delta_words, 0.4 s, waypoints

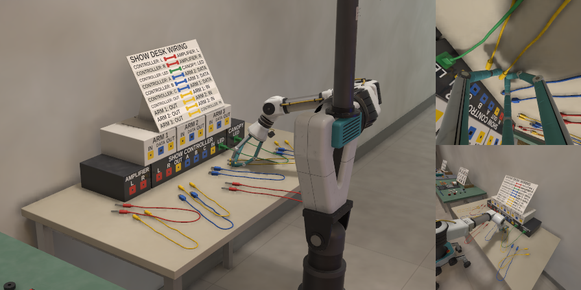R 78 932 2270, -52 85 3, 12 11 -99, 8, tips 0 -22 199, -1 0 198, -8 2 201. Base. Camera 940, 0 35 94, 100 -1 0

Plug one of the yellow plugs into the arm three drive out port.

R left 1 down 1 near 2 tipaway 0 open 36t500530489i467481479m542479475 B500500500
